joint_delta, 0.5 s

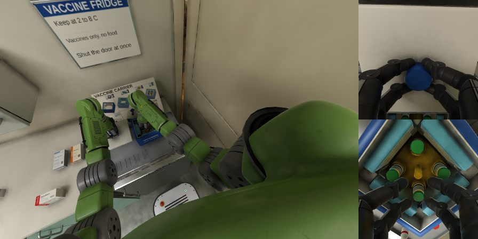R joints -19 14 53 30 139 120 -156, 572 -27 965, 0 0 -100, 70 -71 0, 26, tips 18 -21 147, 18 21 147, -18 18 150, -18 -18 149. L joints -2 13 49 44 132 132 -47, 591 183 992, 1 0 -100, 100 -1 1, 7, tips 19 11 144, 18 -12 144, -18 -12 144, -18 12 144. Torso joints 825. Base. Camera 99 -30 1660, 50 -25 -83, -44 -90 0

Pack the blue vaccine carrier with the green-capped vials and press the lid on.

R553280699611403653575501t500500500i500500500m500504498r500496497 L499502535483468546470493t499473482i501541471m500539472r500459470 B500500500
